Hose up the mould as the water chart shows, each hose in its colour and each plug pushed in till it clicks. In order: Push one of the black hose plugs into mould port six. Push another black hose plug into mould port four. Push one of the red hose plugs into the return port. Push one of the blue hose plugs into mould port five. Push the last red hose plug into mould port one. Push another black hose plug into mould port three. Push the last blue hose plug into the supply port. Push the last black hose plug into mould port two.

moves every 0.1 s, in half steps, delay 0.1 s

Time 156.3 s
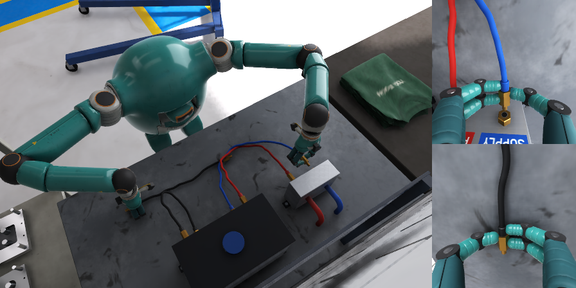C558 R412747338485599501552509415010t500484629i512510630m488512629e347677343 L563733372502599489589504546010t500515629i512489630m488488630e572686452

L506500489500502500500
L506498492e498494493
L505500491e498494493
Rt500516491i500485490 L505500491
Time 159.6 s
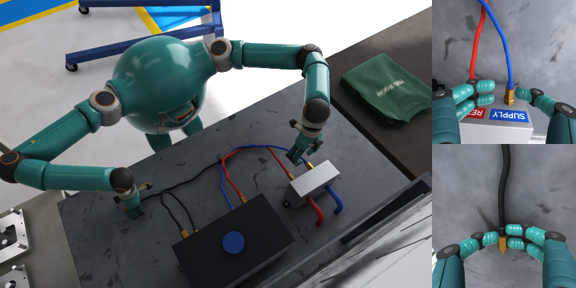C558 R411745337485599501552509415010t500484629i512510630m488512630e346676344 L560722370503599490584503554031t500525629i512477630m488477630e571682448

R463492485 L425488500504464498500e490484474
R461492484 L415492500504464498500
R461492484 L409494501503464500500
R463494485 L411498502503464500500
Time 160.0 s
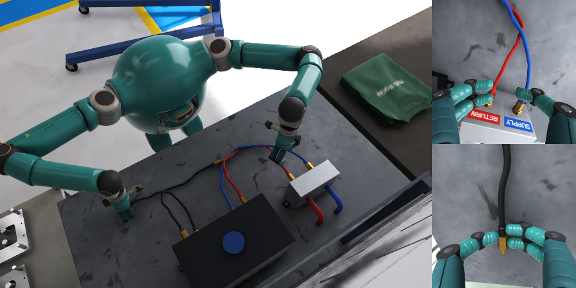C558 R403743334485599501552509415010t500484629i512510630m488512630e340674349 L543719370507600493567500575033t500526629i512476631m488475631e568679442

R463496485499502502500 L412496500503464500500e478486454
R461498484 L412496500503464500500
R463500482500502500500 L413498502503464500500
R463500482e489500514 L415498500503464500500e465470451
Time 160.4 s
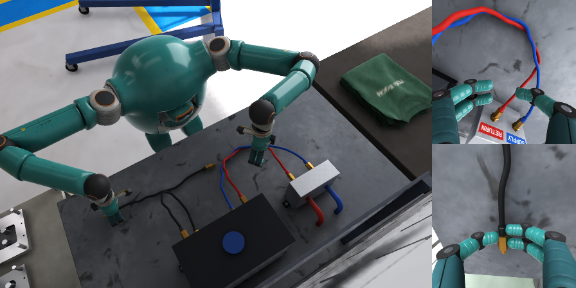C558 R395742330485599501551509415010t500484629i512510630m488512630e335672355 L524719371509600497544498590033t500526630i512476631m488475631e564677432

R463500485500502500500e480500525 L413498499503464500500e460466451
R463500485 L413498499503464500500e455468451
R469498485 L416502499503464500500e453466454
R476500488500502500500 L417504497503464500500e453472456
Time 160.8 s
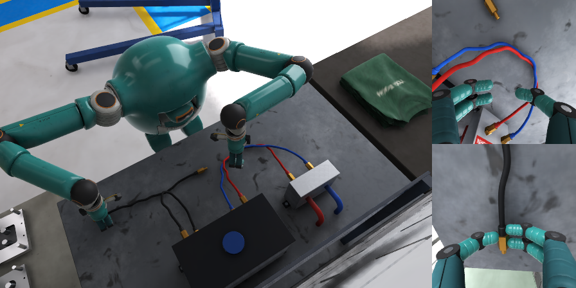C558 R387742327485599502550509414010t500484629i512510630m488512630e331671360 L505718371510599502518496598033t500526630i512476631m488475631e555671421

R485502493 L417512497503464500500
R493500496 L419518498503464500500
L417520497503466500500
L417524491503466500500
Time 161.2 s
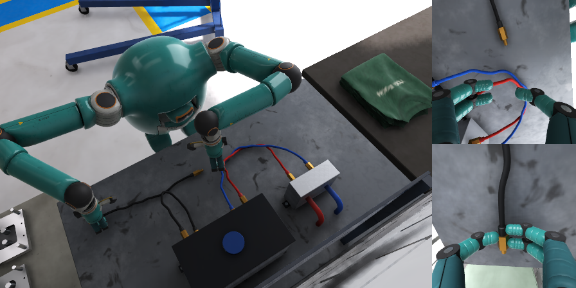C558 R384742325485599502549509414010t500484629i512510630m488512630e329671362 L487721370510599507491494599033t500526630i512476631m488475631e544667410

L422528491501464498500
Ri500485489 L431532493501464498500
L448536494502468501500
L461538494502472501500
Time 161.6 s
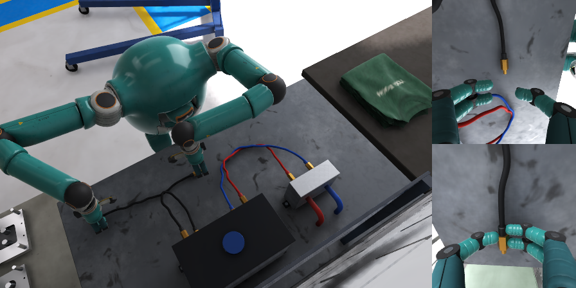C558 R384742325485599502549509414010t500484629i512510630m488512630e329671362 L471728369509599512465492593033t500526630i512476631m488475631e531669400

L477540497500480500500
L490536500500490500500e495514493
L499524502e501508498
L500512500e500500500
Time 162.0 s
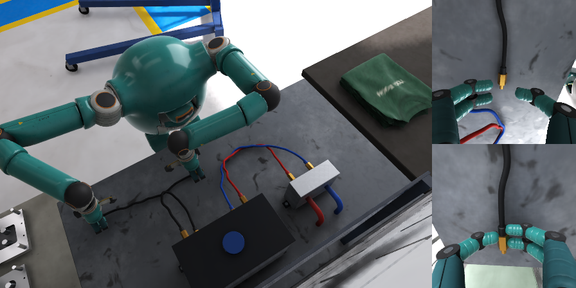C558 R384742325485599502549509414010t500484629i512510630m488512630e329671362 L466736369507599514453491588033t500526630i512476631m488475631e527673397

hold
R500500500
hold
hold
L497524497500504500500
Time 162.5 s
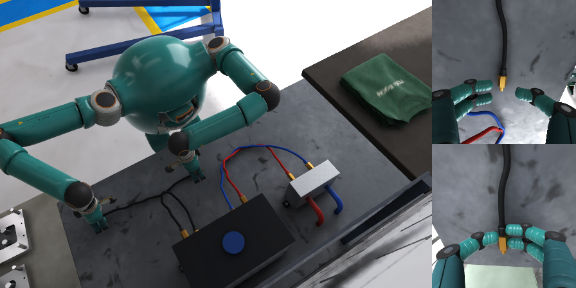C558 R384742326485599502549509413010t500484629i512510630m488512630e329671362 L466737368507599513454491588033t500526630i512476631m488475631e527673397

L494546498500508500500
L496550499500508500500
L500540500
L502526501
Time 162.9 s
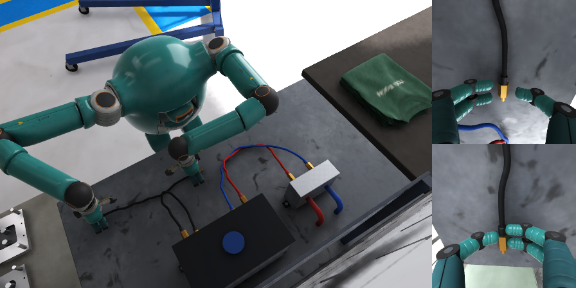C558 R384742325485599502549509414010t500484629i512510630m488512630e329671362 L466744368508599513457491590033t500526630i512476631m488475631e526677396

L500512500
hold
hold
hold
Lt500494500i500504501m500505500
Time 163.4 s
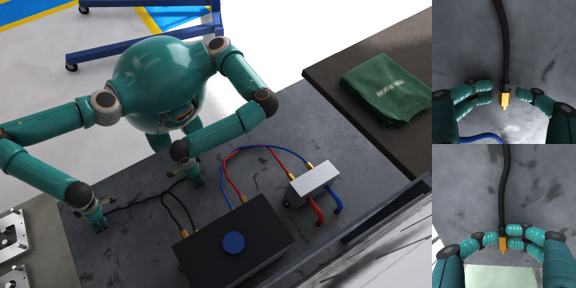C558 R384742326485599502549509414010t500484629i512510630m488512630e329671362 L466748368508599513458492590033t500526630i512476630m488475631e526679395

hold
Li500504501m500505500
Lt500497500i500504501m500505500
Li500504501m500505500
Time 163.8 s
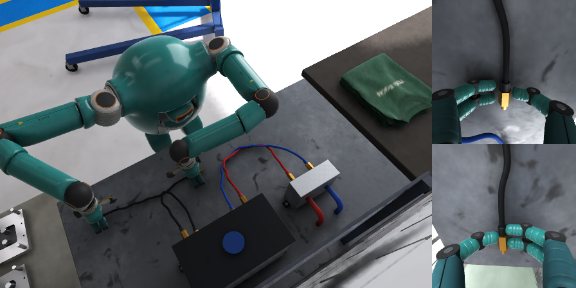C558 R384742326485599502549509414010t500484629i512510630m488512630e329671362 L466748368508599513458492590023t500520630i512480630m488480631e526679395

Lt500498500i500504501m500505500
Lt500497500i500505500m500505500
Lt500496500i500505500m500505500
Lt500501500i500505500m500500499
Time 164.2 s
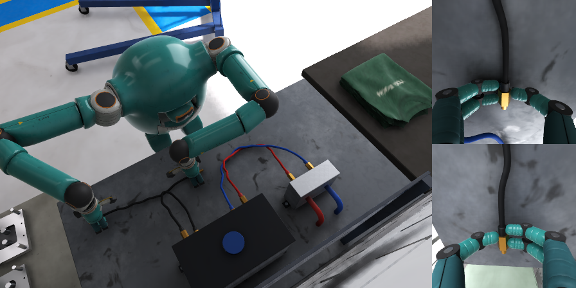C558 R384742326485599502549509414010t500484629i512510630m488512630e329671362 L466748368508599513458492590015t500518630i512485630m488485631e526679395

Rt500515491 Li500505500m500499499
Lt500497498i500502499m500504498
Lt500489494i500505496m500509496
Lt500483490i500509494m500514494
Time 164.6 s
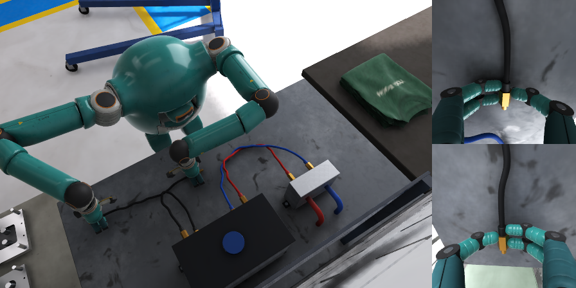C558 R384742326485599502549509414010t500484629i512510630m488512630e329671362 L466748368508599513458492590013t500518630i512489630m488486630e526679395

Lt500483489i500511493m500514493
Lt500483490i500512493
R500488500500498500500 L500488500m500515492
R502468501500496500500 L500468500500502500500
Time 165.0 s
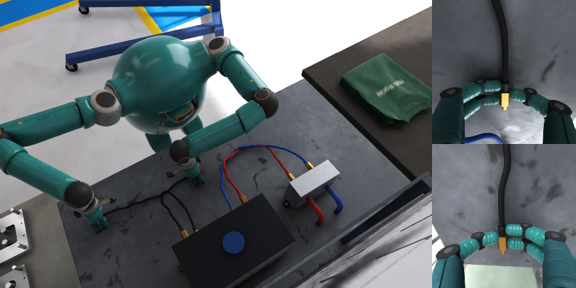C558 R384742326485599502550509414010t500484629i512510630m488512630e329671362 L466748368508599513458491590010t500515629i512489630m488487630e526679395

R509450502498490499500 L503448497499510502500i500513493m500515493
R522440502500478497500 L506436492499522502500
R534440502500468497500 L508432484497530500500
R543444501500464497500 L512430476497534500500
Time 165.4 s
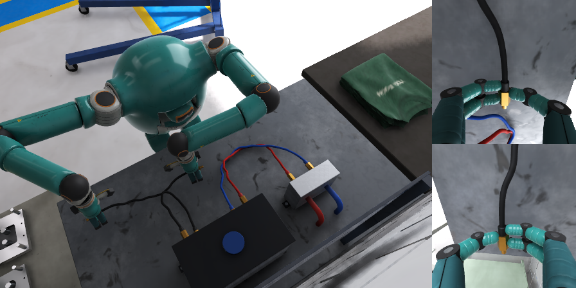C558 R387731326487599499560508420010t500484629i512509630m488512630e329670363 L467736367509599511468492595010t500515629i512489630m488487630e527674397

R548448501500462497500 L513432472499536502500e495464509
R552452499498462496500 L514438470497536503500
R552458499498462496500 L516448471496536502500
R552466499498464496500e532492470 L517456470497536500500
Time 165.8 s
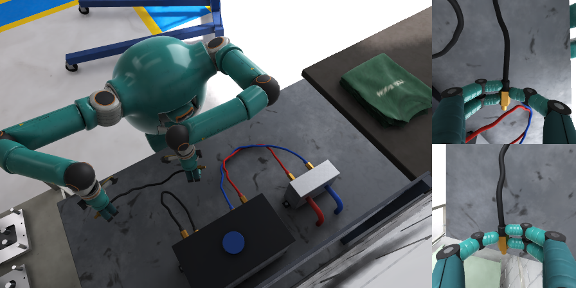C558 R398719326490599494580505441009t500484629i512509630m488512630e334670357 L470722360510599507495494600010t500515629i512490630m488488630e526667398

R552474499498464496500 L516466471497536500500
R552480499498464496500 L516476474496536502500
R550486499499464494500 L520484475497536503500
R548488501499464494500 L520490475499534502500
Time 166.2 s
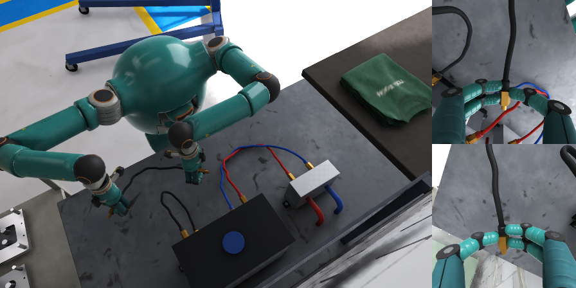C558 R409714325495599491594502465009t500484629i512509630m488512630e341669351 L473715354510600501523496597010t500515629i512490630m488488630e526665399

R548492501498464496500 L519496474497534500500
R551496498498462496500 L517498473496536502500
R552498496498462496500 L518502471496536502500
R551500498498464496500 L518506471496534502500
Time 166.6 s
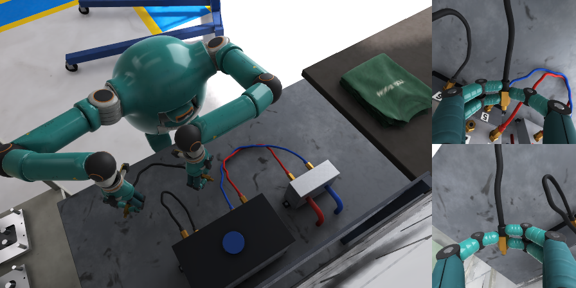C558 R421713325501599490600499493009t500484629i512509630m488512630e347669345 L477714348508600497548499587010t500515629i512490630m488488630e527667399

R552502499498464496500e534496481 L518510471497536500500
R554502500498464496500 L517514473497536500500
R551500498498464496500 L519516474496534502500t500484490m500515491
R549500494498464496500 L520514472497536503500
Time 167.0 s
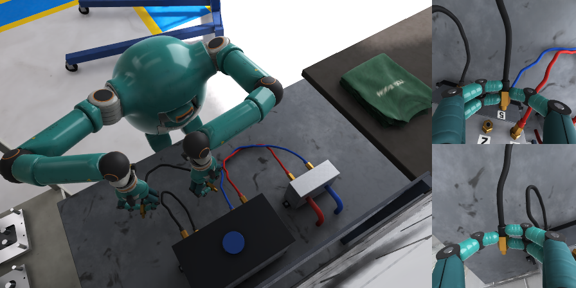C558 R432713325507599489598496521009t500484629i512509630m488512630e355669341 L481717342506600493570501571010t500515629i512490630m488488630e529670399

R547500490498464496500 L522514469499534502500
R544500484498466496500 L521514468496532502500e504510498
R537502476498474496500 L519510467496526502500e500506497
R531502468500484497500 L521504465497516500500e491504492
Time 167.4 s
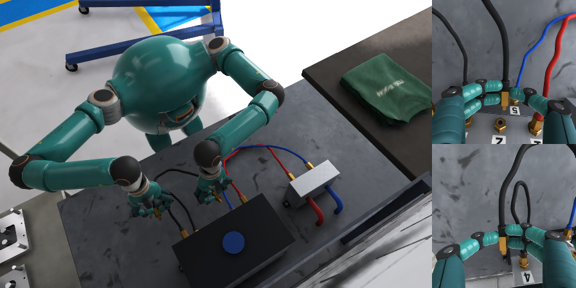C558 R443713322512599490589494546009t500484629i512509630m488512630e362671337 L486719335502599490586503551010t500515629i512490630m488488630e530673399

R521502471498492499500 L515502469e486502491
R511500483t500515492i500486491m500486492 L507500482
R505498494 L502500494500500500500
hold
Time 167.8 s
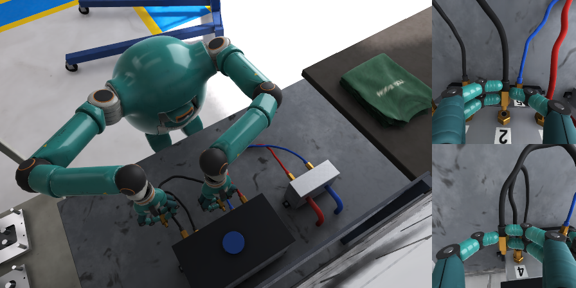C558 R447713317513599491586493551009t500484629i512509630m488512630e367672335 L488720329501599489588504547010t500515629i512490630m488488630e528674398

hold
R500500500
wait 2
L503500497504498501500
R500500500502500501500 L504500493509496505500
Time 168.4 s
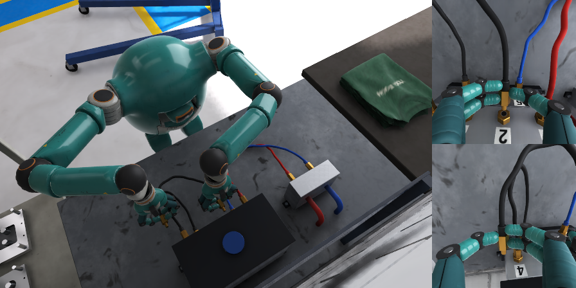C558 R447713317513599490586493551009t500484629i512509630m488512630e367672335 L489720329501599489588504547010t500515629i512490630m488488630e528674398

L502500488509496505500
L503500490
L504498493
L505498491
